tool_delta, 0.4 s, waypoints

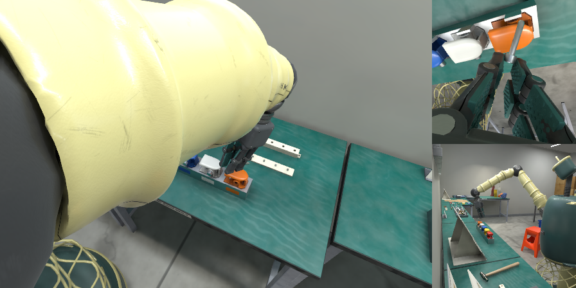R 46 494 350, -27 95 -15, 51 1 -86, 12. Base. Camera 637, 1 77 64, 100 -1 0

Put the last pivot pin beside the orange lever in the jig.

R454551546494545454495 B500500500
